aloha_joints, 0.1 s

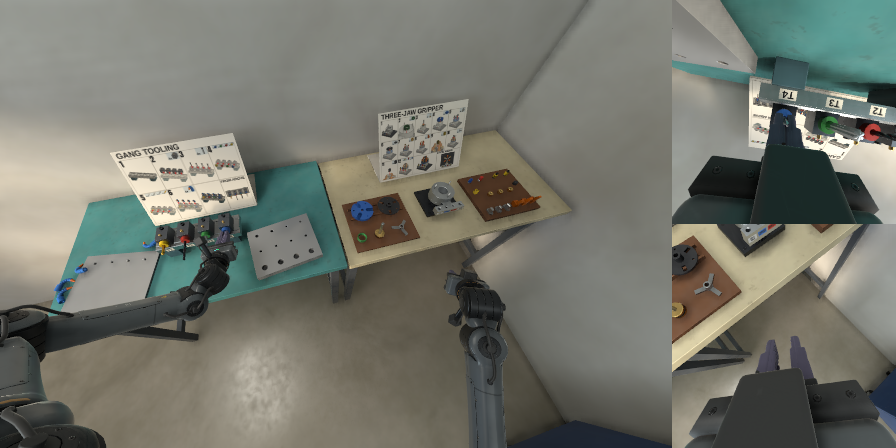R joints -3 12 -3 112 -2 -71 10, 529 -295 983, 60 -11 -79, -4 -99 11, 20. L joints 19 69 -76 101 48 -48 -107, 480 500 956, 79 45 -41, -49 87 0, 5. Torso joints 559. Base. Head 15 60. Camera 224 17 1675, 49 13 -86, 26 -97 0
[0.333, 1.201, -1.327, 1.763, 0.834, -0.846, -1.862, 0.05, -0.050, 0.204, -0.055, 1.950, -0.029, -1.247, 0.167, 0.22, 0.559, 0.000, 0.000, 0.000, 0.260, 1.039]

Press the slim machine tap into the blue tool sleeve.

[0.339, 1.189, -1.325, 1.745, 0.840, -0.830, -1.867, 0.00, -0.044, 0.204, -0.056, 1.945, -0.029, -1.247, 0.167, 0.22, 0.559, 0.000, 0.000, 0.000, 0.259, 1.039]
